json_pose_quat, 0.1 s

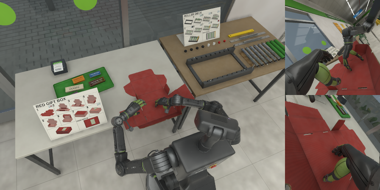R 471 -12 19, -3 -3 -100, 84 54 -4, 86, tips 15 -4 124, 21 98 126, 4 96 125, -12 98 122, -28 98 106. L 466 162 139, 30 -64 -71, -27 66 -70, 71, tips 15 -4 124, 21 -90 125, 4 -90 125, -12 -91 122, -28 -92 108. Base. Camera -155 415 1319, 51 -21 -83, -35 -94 2
{"right": {"position": [0.471, -0.012, 0.019], "rotation": [0.008, -0.479, -0.877, 0.021], "gripper": 0.086, "thumb": [0.015, -0.004, 0.124], "index": [0.021, 0.098, 0.126], "middle": [0.004, 0.096, 0.125], "ring": [-0.012, 0.098, 0.122], "little": [-0.028, 0.098, 0.106]}, "left": {"position": [0.466, 0.162, 0.139], "rotation": [0.088, -0.184, 0.906, -0.371], "gripper": 0.071, "thumb": [0.015, -0.004, 0.124], "index": [0.021, -0.090, 0.125], "middle": [0.004, -0.090, 0.125], "ring": [-0.012, -0.091, 0.122], "little": [-0.028, -0.092, 0.108]}, "base": [0.000, 0.000, 0.000]}

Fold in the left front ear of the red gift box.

{"right": {"position": [0.466, -0.013, 0.004], "rotation": [0.026, -0.477, -0.877, 0.046], "gripper": 0.092, "index": [0.022, 0.098, 0.126], "middle": [0.005, 0.107, 0.127], "little": [-0.028, 0.099, 0.106]}, "left": {"position": [0.408, 0.176, 0.123], "rotation": [0.076, -0.181, 0.906, -0.376], "little": [-0.028, -0.092, 0.109]}}
